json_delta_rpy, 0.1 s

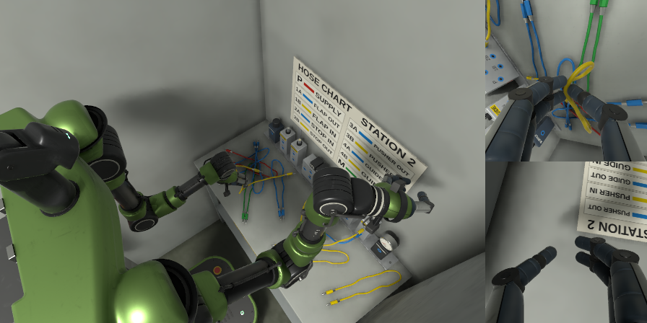R 645 -296 617, 82 0 -57, -15 97 -21, 24, tips 0 -21 145, 12 20 147, -12 20 147. L 445 192 118, 48 -15 -86, -67 57 -47, 0, tips 0 10 146, 12 -7 148, -12 -6 148. Base. Camera 212 -380 1277, 22 48 -85, 83 -54 -10

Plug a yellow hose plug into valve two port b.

{"left": {"position": {"x": -6.1, "y": 4.5, "z": -11.6}, "rotation": {"roll": -0.2, "pitch": 2.0, "yaw": 0.0}}}
